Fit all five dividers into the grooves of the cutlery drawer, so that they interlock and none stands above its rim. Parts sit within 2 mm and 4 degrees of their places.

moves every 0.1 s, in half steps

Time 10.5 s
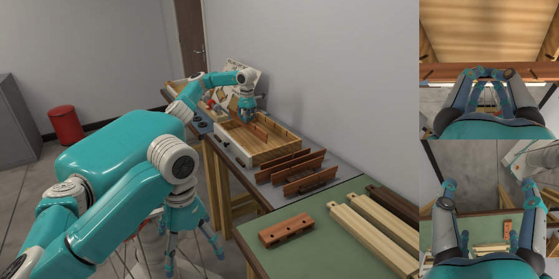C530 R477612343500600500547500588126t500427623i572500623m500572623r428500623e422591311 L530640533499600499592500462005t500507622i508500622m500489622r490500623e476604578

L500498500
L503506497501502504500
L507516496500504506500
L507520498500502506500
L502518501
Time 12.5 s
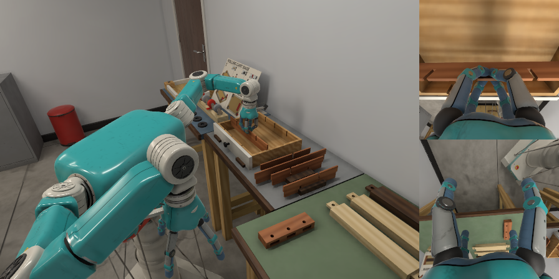C530 R477612343500600500547500588126t500427623i572500623m500572623r428500623e422591311 L531653532495600500592505460005t500507622i508500623m500489622r490500623e477602577

L494498498t499472476i461499457m499540458r541499457
L494498498t499472476i461499457m499540458r541499457
L494498498t499472476i461499457m499540458r541499457e499508502
L494496500t499472477i461499457m499540458r541499457
L495498503t499472477i461499457m499540458r541499457
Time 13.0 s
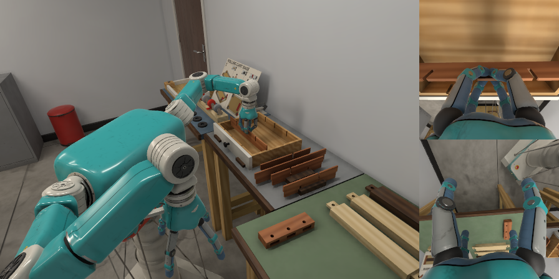C530 R478612343500600500547500588126t500427623i572500623m500572623r428500623e422591311 L531654532495600500592504460005t500507622i508500623m500489622r490500623e477603577

Lt499472477i461499457m499540458r541499457
L499498504t499472477i461499457m498540458r541499457
L501498502t499472477i461499457m498540458r541499457
L502498499t499472477i461499457m498540458r541499457
L501500496t499472477i461499457m498540458r541499457
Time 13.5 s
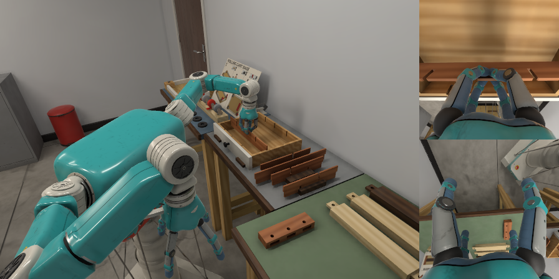C530 R477612343500600500547500588126t500427623i572500623m500572623r428500623e422591311 L531654532495600500592505460005t500507622i508500623m500489622r490500623e477603577

L499500496t499472477i461499457m498540458r541499457
L499500498t499472477i461499457m498540458r541499457
L498502499t499472477i461499457m498540457r541499457
Lt499472477i461499457m498540457r541499457
Lt499472477i461499457m498540457r541499457
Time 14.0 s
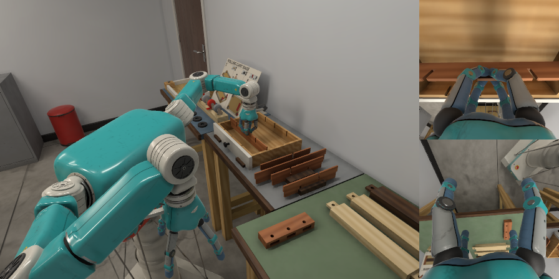C530 R477612343500600500547500588126t500427623i572500623m500572623r428500623e422591311 L531655532495600500592505460005t500507622i508500623m500489622r490500623e477603577

Lt499472477i461499457m498540457r541499457
Lt499472477i461499457m498540457r541499457
Lt499472477i461499457m498540457r541499457
L498500501t499472477i461499457m498540457r541499457
L498506501t499472477i461499457m498540457r541499457
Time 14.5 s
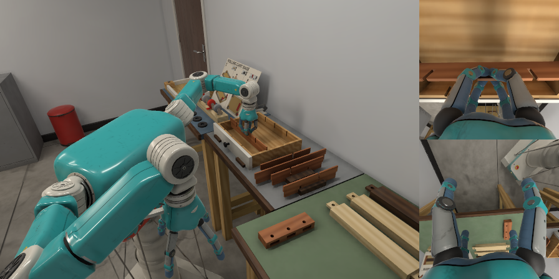C530 R477612343500600500547500588126t500427623i572500623m500572623r428500623e422591311 L531656532495600500592505460005t500507622i508500623m500489622r490500623e477603577

L499508502t499472477i461499457m498540457r541499457
L500508500t499472477i461499457m498540457r541499457
L498508499t499472477i461499457m498540457r541499457
L498508499t499472478i461499457m498540457r541499457
L499508502t499472478i461499457m498540457r541499457
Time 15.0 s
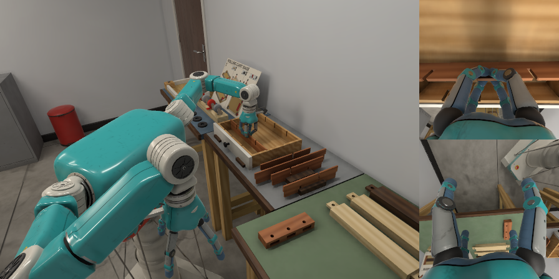C530 R477612343500600500547500588126t500427623i572500623m500572623r428500623e422591311 L531659532495600500592505460005t500507622i508500623m500489622r490500623e477602577

L499508502t499472478i461499457m498540457r541499457
L500506500t499472477i461499457m498540457r541499457
L500504500t499472477i461499457m498540457r541499457
Lt499472477i461499457m498540457r541499457
Lt499472477i461499457m498540457r541499457
